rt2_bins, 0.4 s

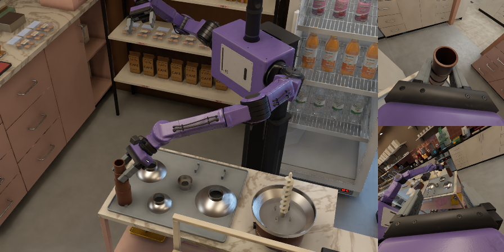R 380 -341 380, 59 77 -23, 70 -63 -32, 94. L 800 145 152, 83 -11 -54, -13 -99 0, 44. Camera 1274 1179 1319, -46 -61 -65, -79 61 0

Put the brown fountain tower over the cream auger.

0 128 128 128 128 128 128 0 128 129 139 128 128 128 163
